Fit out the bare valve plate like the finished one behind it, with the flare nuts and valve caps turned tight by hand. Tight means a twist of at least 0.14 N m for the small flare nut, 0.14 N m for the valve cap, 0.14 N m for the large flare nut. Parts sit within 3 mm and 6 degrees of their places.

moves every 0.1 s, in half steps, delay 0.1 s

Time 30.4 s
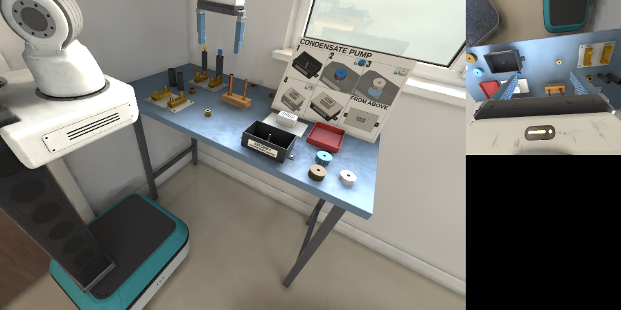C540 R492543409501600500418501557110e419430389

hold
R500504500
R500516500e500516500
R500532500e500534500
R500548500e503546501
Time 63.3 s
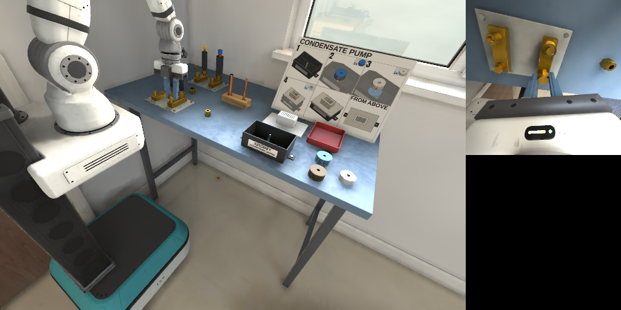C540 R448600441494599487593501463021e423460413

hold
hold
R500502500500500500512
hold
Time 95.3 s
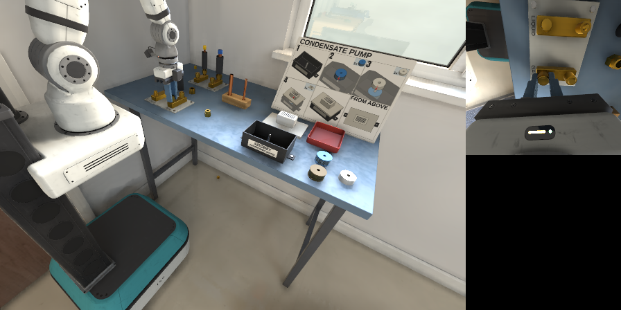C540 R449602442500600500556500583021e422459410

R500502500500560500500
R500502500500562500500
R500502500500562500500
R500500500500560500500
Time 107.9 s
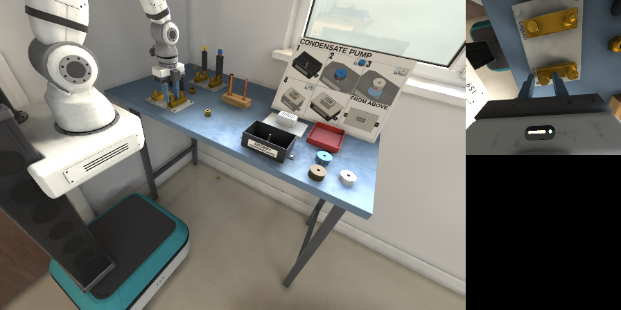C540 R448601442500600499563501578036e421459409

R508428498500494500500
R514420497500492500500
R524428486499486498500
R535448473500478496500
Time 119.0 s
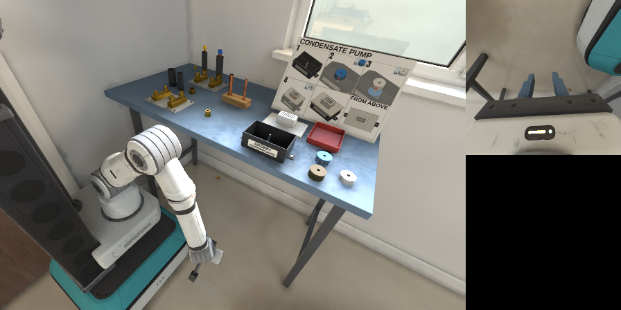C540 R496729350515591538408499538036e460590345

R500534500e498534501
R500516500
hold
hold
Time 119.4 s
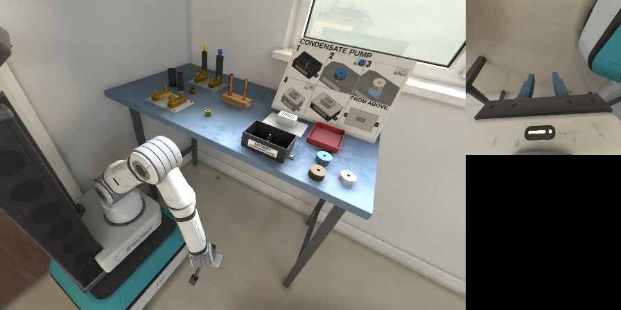C540 R496734350515591538408499539036e459594346

hold
hold
R514518492498508501500
R529538482495516503500
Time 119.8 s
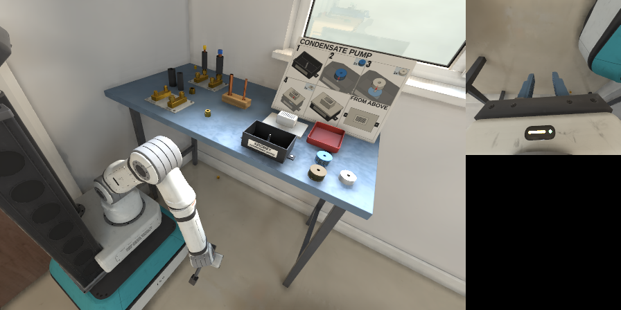C540 R497735349515591538408499539036e460595345

R542558477492522507500
R549566473491528509500
R551572469491530509500
R551570464491532508504
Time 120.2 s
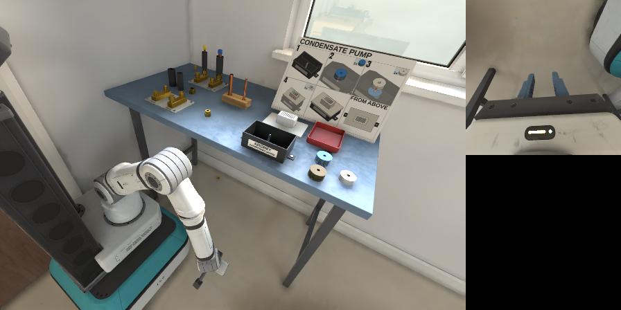C540 R507749344516594529417497556036e470606343

R552568462491530508500
R555568462491530508500
R555570462489530509497
R552570462489532509500
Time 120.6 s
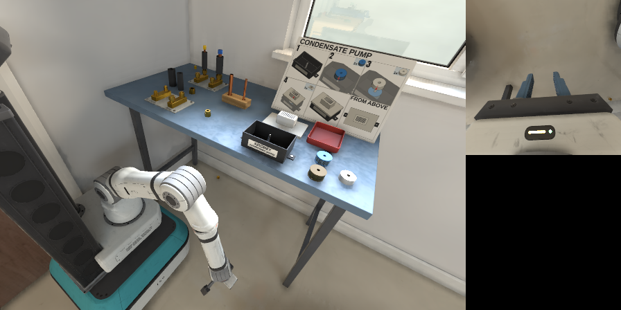C540 R518763336515597520432496573040e478620341

R552570462491532508500
R552570466491532508500
R553568472489532509500
R552564482489532509500
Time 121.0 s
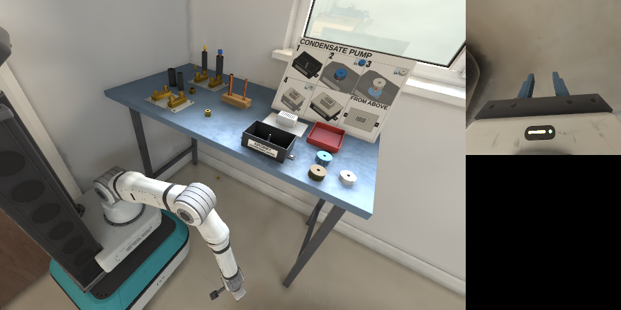C540 R527776330513599511448497585037e486636341

R552556498491528508500
R551550517492520507503
R553540541495508503500
R554532559498496501500
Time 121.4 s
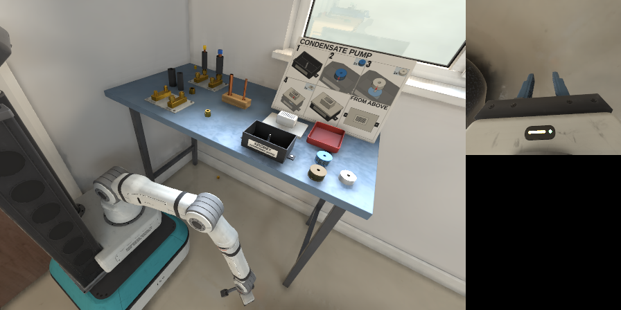C540 R538787330508600503463500593040e492649347

R549518576500490500500
R542508584500490500500
R536504590499490498500
R534504589501490497504
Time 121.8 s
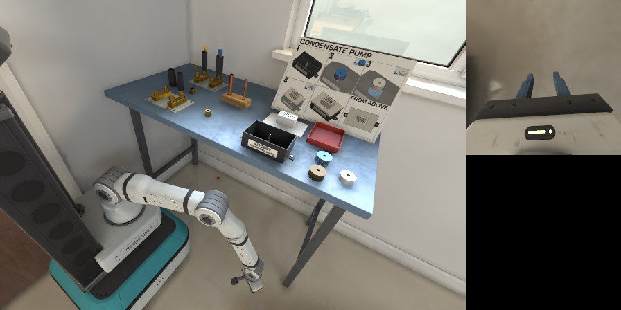C540 R548791346508600503457501590040e496654358

R531506588502490499500
R529508589500490500500
R524508592500490500497
R519506595502490499500
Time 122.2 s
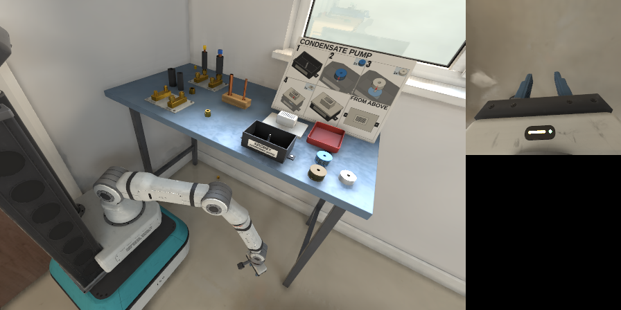C540 R554792365508600503451501587044e499657371

R514502598502488499500
R507502599500488500500
R501500596500486500500
R495500592502486499500
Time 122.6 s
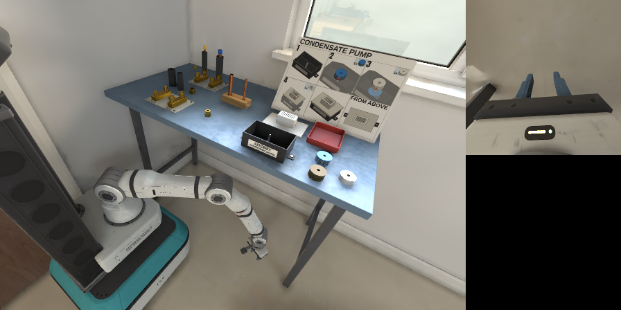C540 R557793385508600504444501583041e500657384

R494500591502486499500
R492502585502488499505
R495502556
hold
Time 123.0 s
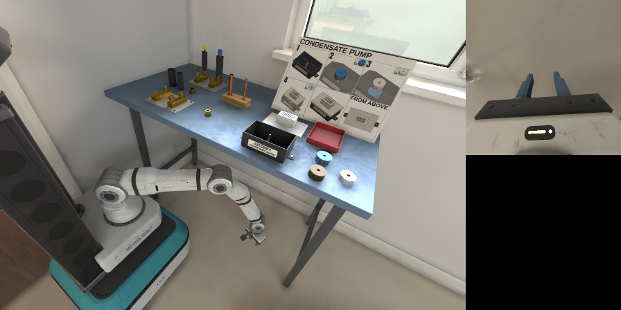C540 R555793403508600506436501577046e500657394

R501498502500500500497
hold
hold
hold
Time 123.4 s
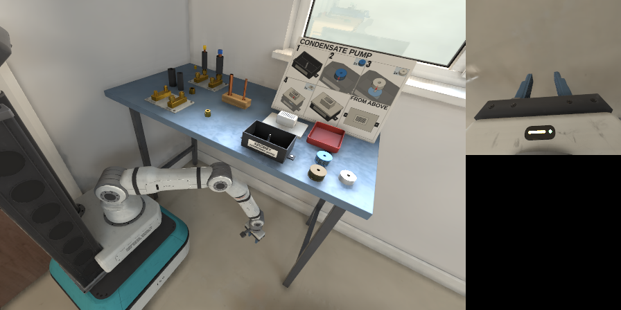C540 R555793403508600506436501577043e500657394

hold
R496502539500494500500
R494504579502488499500
R490504602502486499500
R488500596500486500500
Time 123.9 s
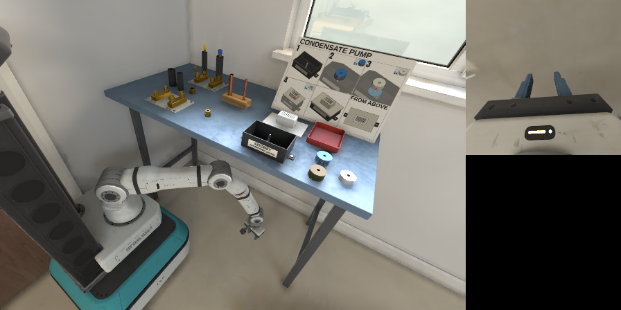C540 R554794414508599507432500574043e499658402

R482496595500486500500
R479496594502486499505
R478496592502486499500
R476498592502486499500
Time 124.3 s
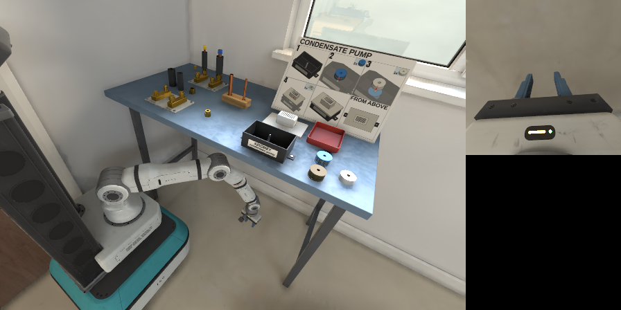C540 R551793433508599508425501567043e495658414

R470498590503484498500
R465498589503484498500
R462498588502484499500
R460500589502486499500
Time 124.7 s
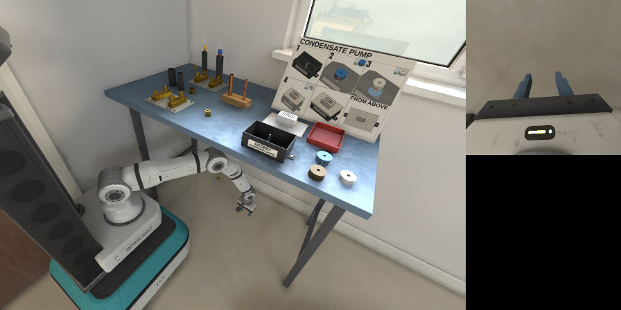C540 R543793454508599510418501557048e491658425

R462500588503486501500
R461500586504484500503
R458502585503484498500
R457502584502484499500
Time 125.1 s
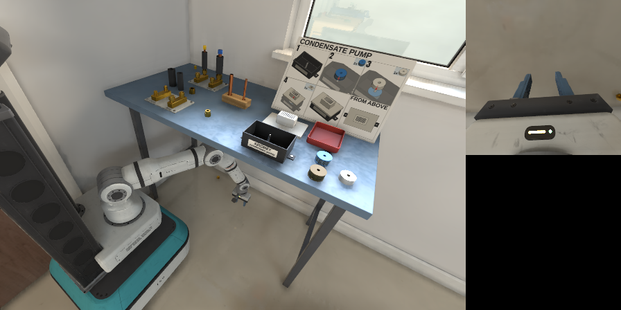C540 R535793472507599513412500548050e486659436

R456500582502484499496
R455498580503484498500
R453498579503484498500
R453498579504482500500
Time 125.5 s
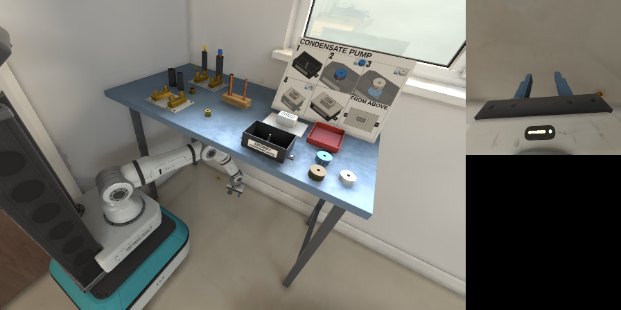C540 R527793486507599515408501539046e479660445

R450498578504480500500
R447496578504478500500
R445496577504478500500
R445496577504478500500
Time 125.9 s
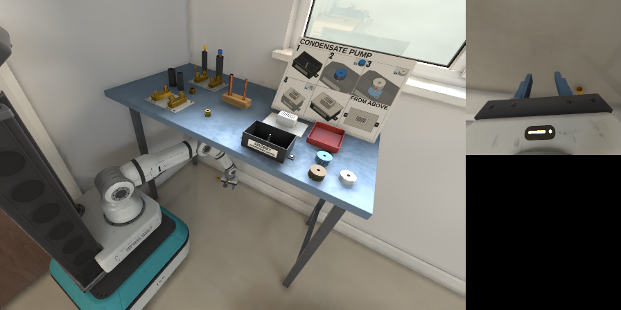C540 R516793502505598518403500525046e472661454

R443498578504480500500
R443500578504480500500
R445498574504480500500
R450498567503482501500
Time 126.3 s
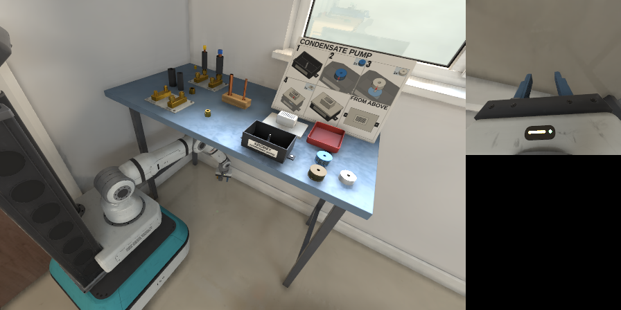C540 R505792518502598521401500510046e464664461

R464498550503486501500
R477500533502492499500
R491498517502496499500
hold
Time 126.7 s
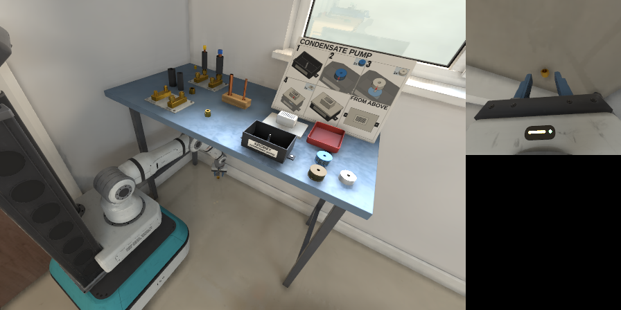C540 R498792528501597522400500501046e460667464

hold
R500508504500500500503
R500518512500500500496
R499530519
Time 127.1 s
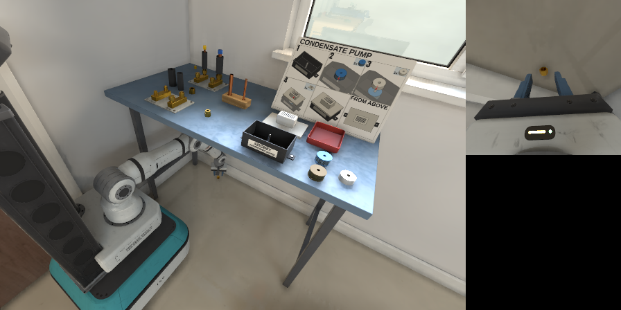C540 R498793529500597523400500501049e460669464

R501536522503498501500
R501540522503498501497
R500540521500498500496
R499538519500500500500
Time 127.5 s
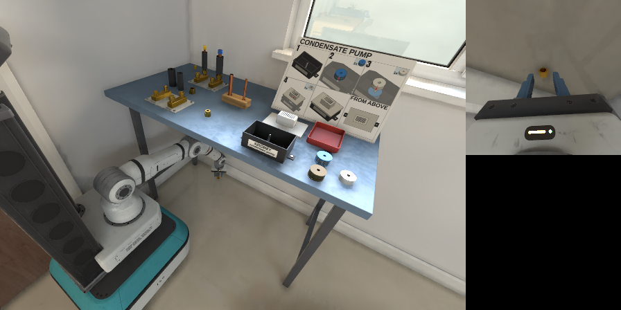C540 R498802534500597523400500500038e458682464

R499536514
R501526511
R501516506
R502508503
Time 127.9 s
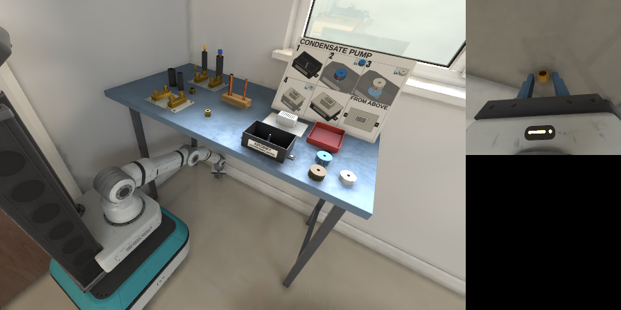C540 R498807536499597523400499500038e456694462

hold
hold
hold
hold
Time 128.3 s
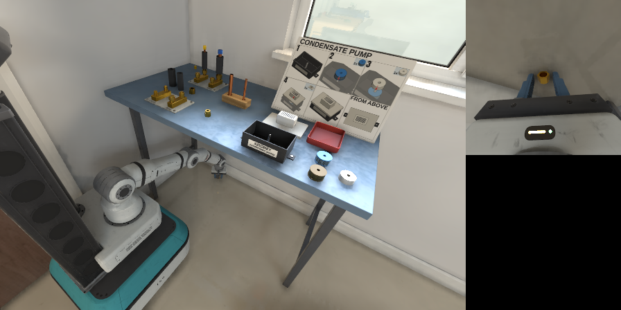C540 R498808536500597523400499500038e456695462

R500502500
R499502503
R498504501
R498502501
hold
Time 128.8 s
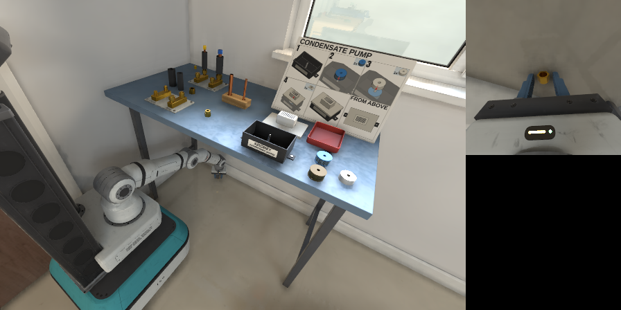C540 R498809536500597523400499500038e456696462

hold
R500502500
hold
hold
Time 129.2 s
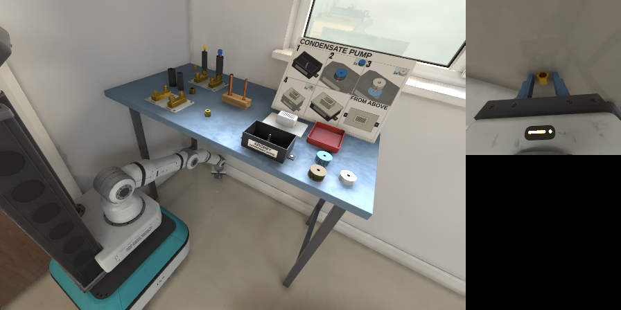C540 R498809536500597523400499500038e456697462

hold
hold
R502498499500500500497
hold
hold
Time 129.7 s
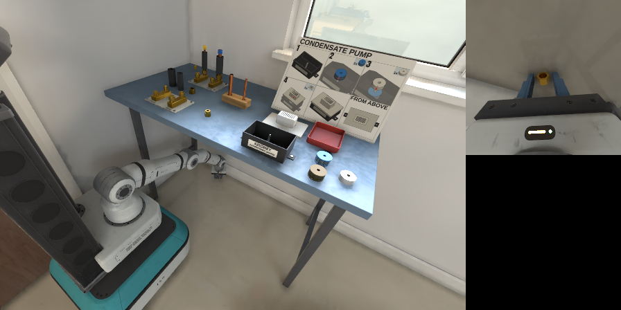C540 R498809536500597523400499500035e456696462

R500500500500500500497
hold
R500500500500500500497
hold
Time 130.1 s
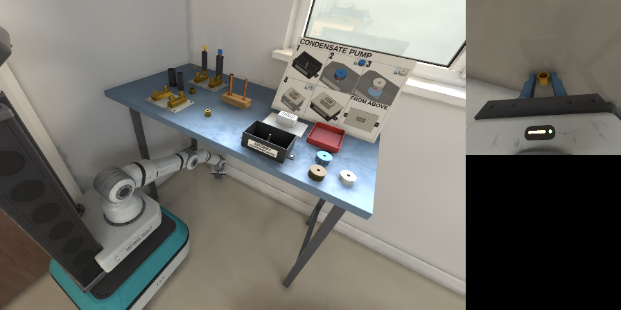C540 R498809536500597523400499500029e456697461

R500500500500500500497
hold
R500500500502500499497
hold
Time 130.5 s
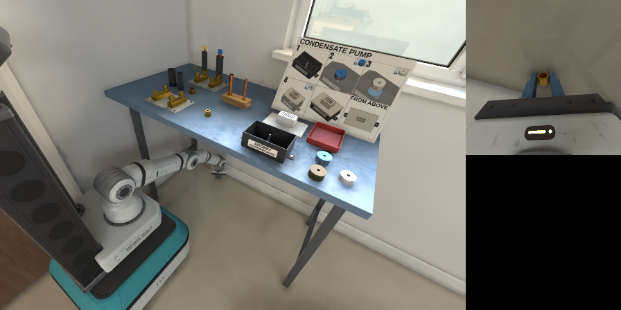C540 R498809536500597524400500500025e456696462

R500498500500500500497
hold
hold
hold
R500496500
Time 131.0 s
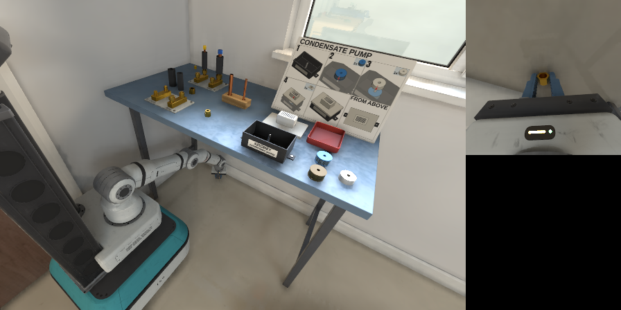C540 R498809536500597524400500500025e456696462

R500492500
R500488500
R501486497
R501486497
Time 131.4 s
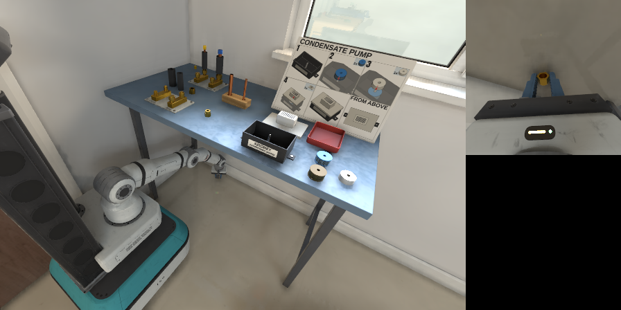C540 R498807536500597524400500500025e456693462

R501488497
hold
hold
hold
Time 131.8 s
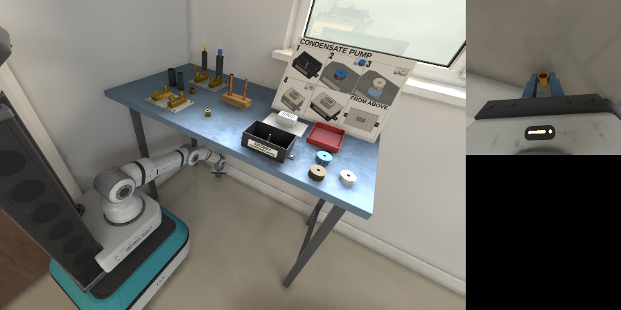C540 R498806535500597524400500500025e457690463

R501482490500502500500
R503464480500506500500
R508442470500510500500
R512442461500512500500
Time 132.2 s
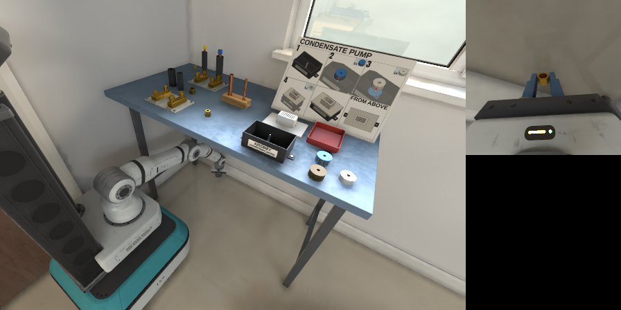C540 R499800532501597524400500504025e459678464

R524450450500516500500
R535470439498520501500
R543488434498520501500
R546496435500520500500
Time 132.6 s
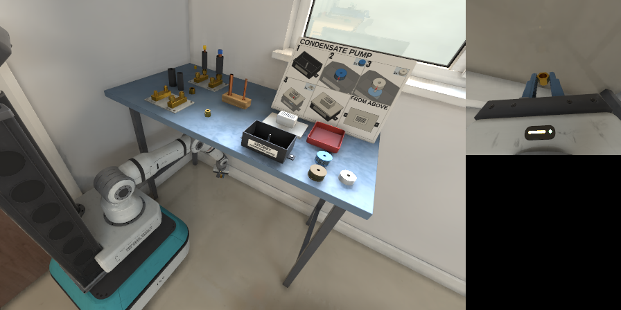C540 R505792520504597523401500517025e465665460

R547500432500520500500
R549500431500522500500
R549502431498520501500
R550500433498520501500
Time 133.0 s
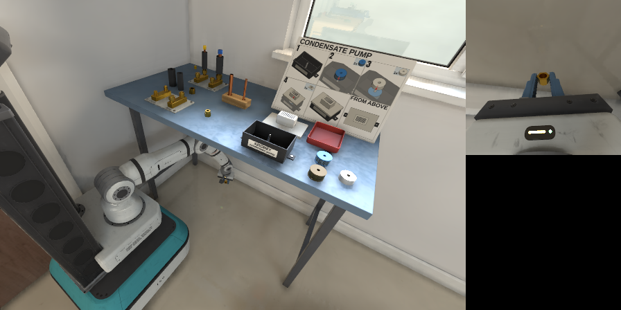C540 R515793507507597523405499531025e472661454

R550498430500520500500
R549496429500522500500
R547496428499520498500
R543496430499520498500
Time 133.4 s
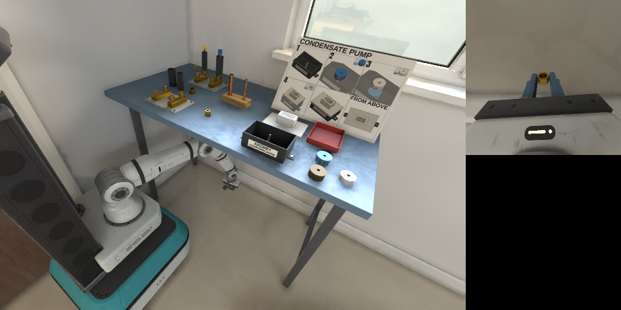C540 R525792492510597521411499545025e479659446

R541496431498524501500
R539500430499526503500
R536500429498526501500
R531502425498526501500
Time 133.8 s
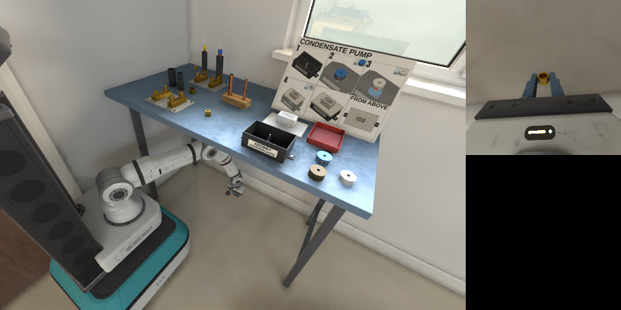C540 R534792478513597519420499560025e484657438

R530500426498526501500
R531502425498528501500
R531502425497526502500
R534502426497526502500
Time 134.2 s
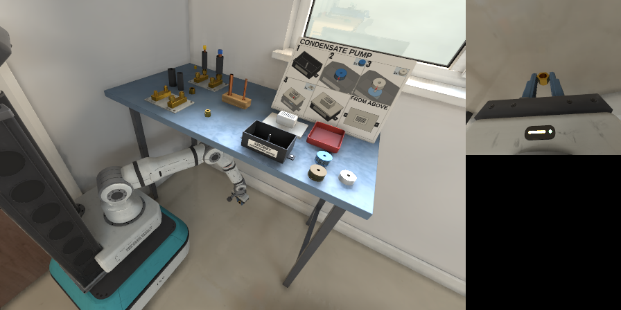C540 R540793462515598515433499574025e489656430

R536500425498526501500
R535500423498528501500
R534498421498526501500
R533496424498526501500
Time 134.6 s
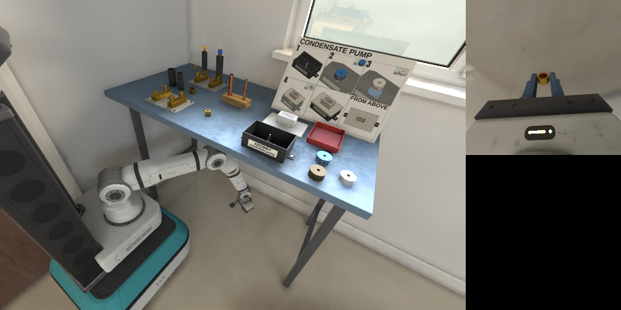C540 R547793447516598511448499585025e493656421

R528496423498526501500
R522496421498528501500
R519498420499528503500
R519500420499526503500
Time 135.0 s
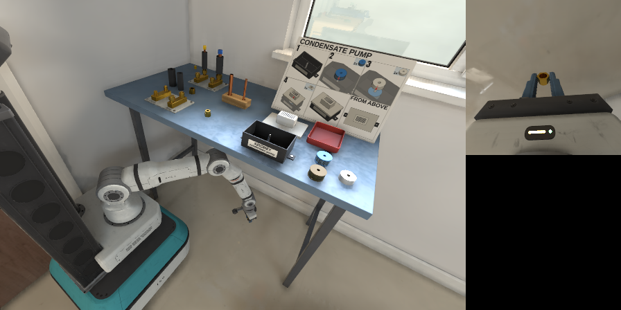C540 R553792428516598506468499595025e496655412

R517504420499526503500
R515502420499528503500
R509500422499528503500
R503498420499528503500
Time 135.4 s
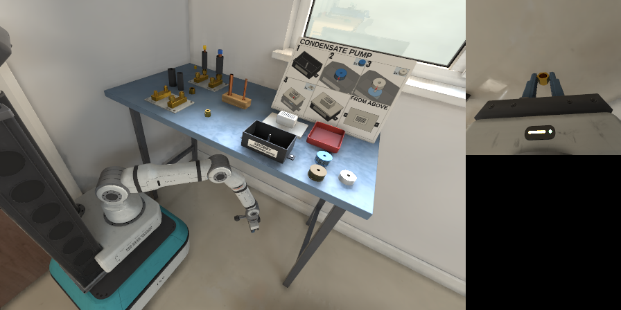C540 R555793412515599503487499599025e498656402

R502498418499526503500
R503498420499526503500
R507500418499526503500
R508502420499526503500
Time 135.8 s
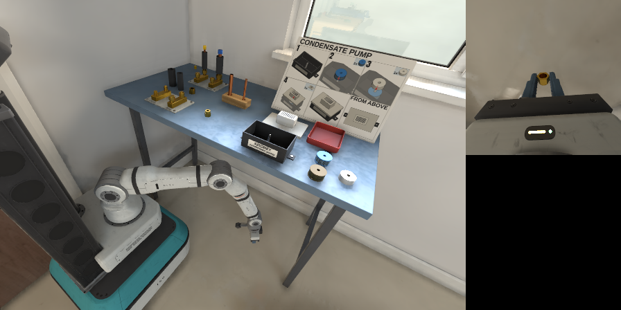C540 R557792395514599500506499600025e499655392

R505502447499518503500
hold
R502498499
hold
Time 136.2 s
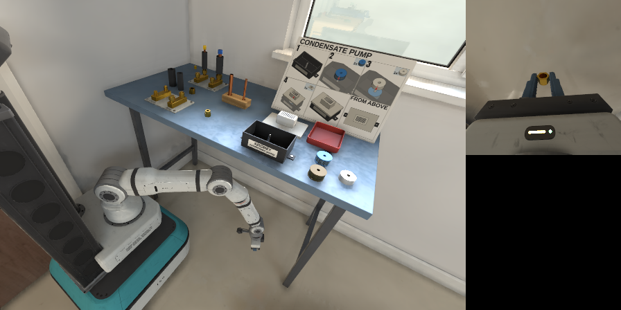C540 R557793390513599499511499599025e500656388

hold
hold
R501500469500510500500
R502500437499522503500
R500498418499528503500
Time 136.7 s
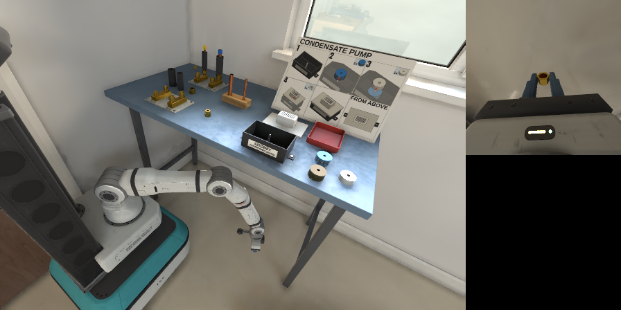C540 R557793384512599498518500598025e500656384

R495498418499528503500
R492498415501528502500
R487498416501530502500
R484496418501530502500
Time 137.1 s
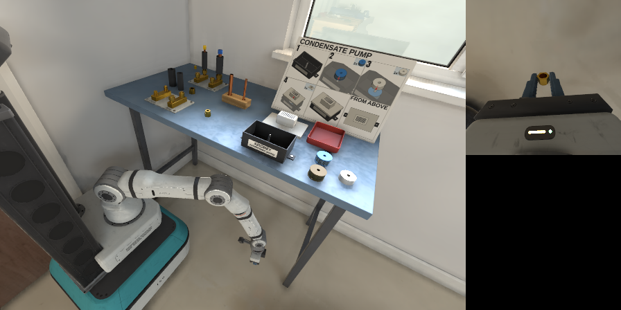C540 R556793367510599496538500593025e499656373

R482494418498530501500
R478492420498532501500
R476490424500532500500
R473490423501530502500
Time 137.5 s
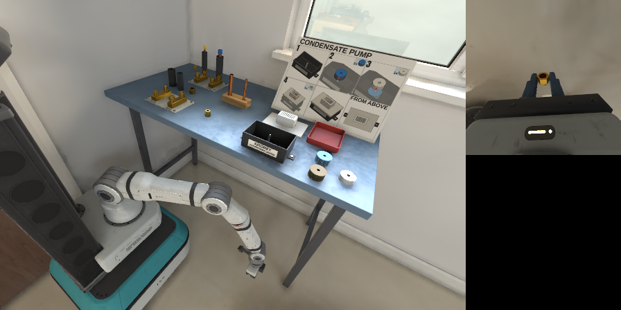C540 R551791349508600494560500580025e498654363

R469490424501530502500
R468490422500530500500
R469490421500532500500
R470490423498532501500
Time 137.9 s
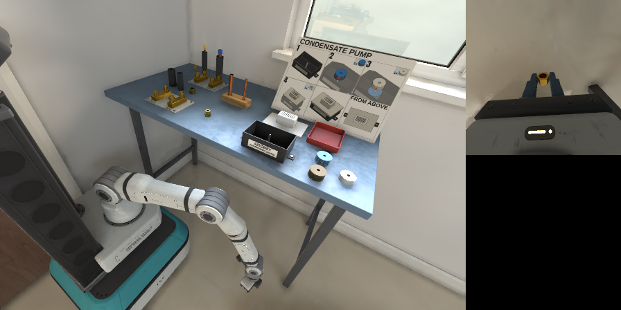C540 R545789332506600493576500565025e494651353

R471488424499532503500
R469478433501534502500
R467466441500534500500
R465452453498534501500
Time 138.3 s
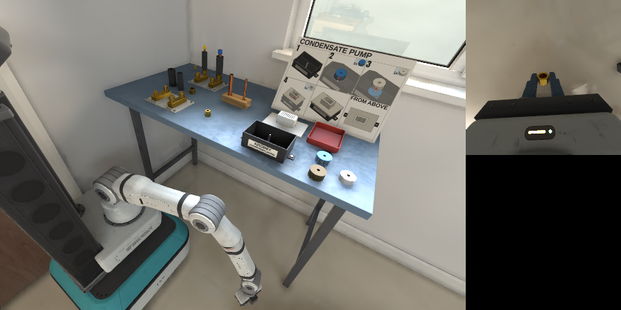C540 R539785320504600492588500548025e490647344

R464442465498532501500
R465432483500530500500
R466428496500526500500
R469424506501524502500
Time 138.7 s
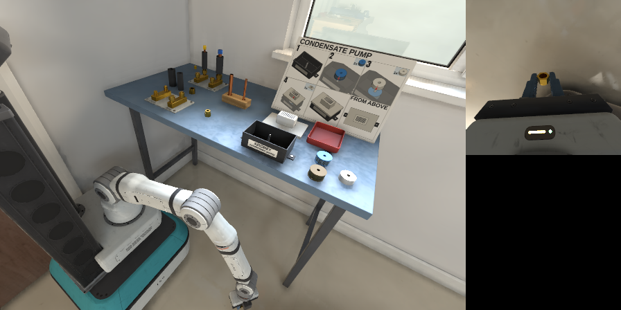C540 R531772315502600491596500528025e485634342

R472422511501524502500
R473424513500524500500
R470428512500524500500
R471428509501522502500
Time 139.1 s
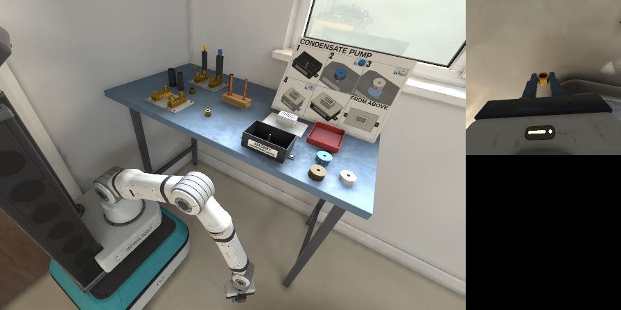C540 R525756318501600491599500511025e480619345

R472428507501522502500
R473426506498524501500
R474424507498524501500
R474422510500522500500
